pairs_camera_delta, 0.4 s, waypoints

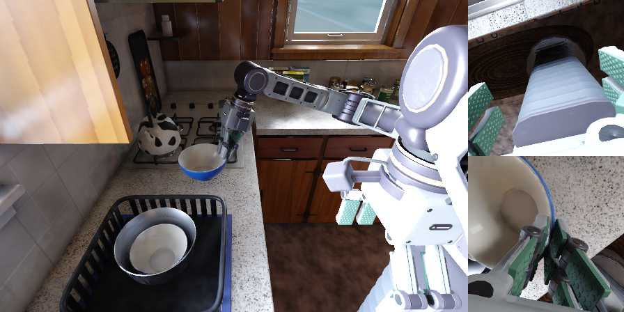R -27 -16 743, -32 84 44, 87 8 48, 8. L 179 134 307, 1 82 57, 0 -57 82, 112. Camera 643, 0 -82 -58

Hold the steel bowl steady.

R: position x=-61 y=+81 z=-113 rotation rx=-0.4 ry=+3.3 rz=+3.2 grip=-8 | L: position x=+0 y=+0 z=+0 rotation rx=+0.1 ry=+0.0 rz=+0.0
